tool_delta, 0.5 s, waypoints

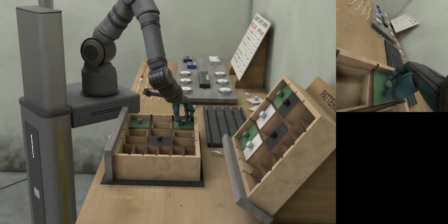R 61 522 1452, 11 99 4, 65 -10 75, 25, tips 13 20 105, 18 58 105, 4 58 105. Base. Camera 593, 0 32 95, 100 -1 0

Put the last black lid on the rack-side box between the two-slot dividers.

R499503477500500500499t500500500i500500500m500500500 B500500500
